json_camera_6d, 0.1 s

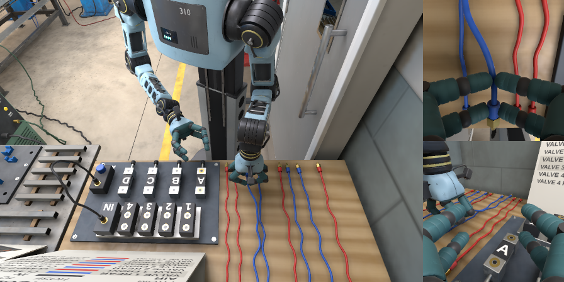R -50 26 772, 50 67 -55, -87 41 -28, 61, tips 19 -38 131, 19 39 131, -19 39 131, -19 -38 131. L 115 130 788, 5 71 71, -100 -1 8, 1, tips 18 8 109, 19 -9 108, -19 -11 108, -19 12 108. Base. Camera 1591, -6 -64 -77
{"right": {"position": [-0.050, 0.026, 0.772], "rotation": [-0.038, -0.618, -0.785, -0.867, 0.412, -0.282], "gripper": 0.061, "thumb": [0.019, -0.038, 0.131], "index": [0.019, 0.039, 0.131], "middle": [-0.019, 0.039, 0.131], "ring": [-0.019, -0.038, 0.131]}, "left": {"position": [0.115, 0.130, 0.788], "rotation": [-0.065, 0.708, -0.703, -0.997, -0.014, 0.078], "gripper": 0.001, "thumb": [0.018, 0.008, 0.109], "index": [0.019, -0.009, 0.108], "middle": [-0.019, -0.011, 0.108], "ring": [-0.019, 0.012, 0.108]}, "base": [0.000, 0.000, 0.000]}

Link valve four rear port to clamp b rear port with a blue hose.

{"right": {"position": [-0.050, 0.026, 0.773], "rotation": [-0.038, -0.618, -0.785, -0.866, 0.412, -0.282], "gripper": 0.060, "thumb": [0.019, -0.038, 0.131], "index": [0.019, 0.038, 0.131], "middle": [-0.019, 0.039, 0.131], "ring": [-0.019, -0.038, 0.131]}, "left": {"position": [0.112, 0.142, 0.716], "rotation": [-0.129, 0.585, -0.800, -0.992, -0.071, 0.108], "gripper": 0.000, "thumb": [0.018, 0.000, 0.102], "index": [0.019, 0.003, 0.100], "middle": [-0.019, 0.000, 0.100], "ring": [-0.019, 0.000, 0.100]}, "base": [0.000, 0.000, 0.000]}
